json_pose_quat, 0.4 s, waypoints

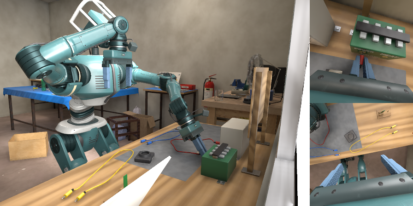R 362 -205 304, 0 0 -100, 0 -100 0, 110. L 650 -37 41, 57 -1 -82, -2 -100 0, 11. Base. Camera 904 -833 375, -51 84 -17, 85 52 2
{"right": {"position": [0.362, -0.205, 0.304], "rotation": [0.000, -1.000, 0.000, -0.001], "gripper": 0.110}, "left": {"position": [0.650, -0.037, 0.041], "rotation": [0.004, 0.954, -0.008, 0.300], "gripper": 0.011}, "base": [0.000, 0.000, 0.000]}

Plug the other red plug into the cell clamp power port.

{"right": {"position": [0.363, -0.205, 0.304]}, "left": {"position": [0.653, -0.035, 0.044], "rotation": [0.002, 0.953, -0.006, 0.302], "gripper": 0.000}}
